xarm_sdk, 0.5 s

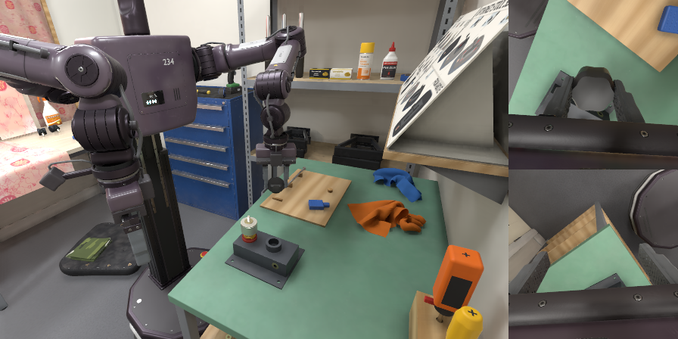R 450 -276 219, 0 0 -100, -95 31 0, 110. L 450 141 151, 0 1 -100, 77 64 0, 46. Camera 873 -403 534, -61 66 -44, 74 67 -4
right.set_servo_cartesian([450.4, -275.8, 219.2, 180.0, -0.1, -107.9])
right.set_gripper_position(850)
left.set_servo_cartesian([450.4, 140.7, 150.8, 179.9, -0.3, 129.9])
left.set_gripper_position(356)

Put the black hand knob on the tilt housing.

right.set_servo_cartesian([450.2, -276.6, 219.3, 180.0, -0.1, -107.9])
left.set_servo_cartesian([465.6, 27.8, 170.5, 179.9, -0.2, 147.3])
left.set_gripper_position(280)
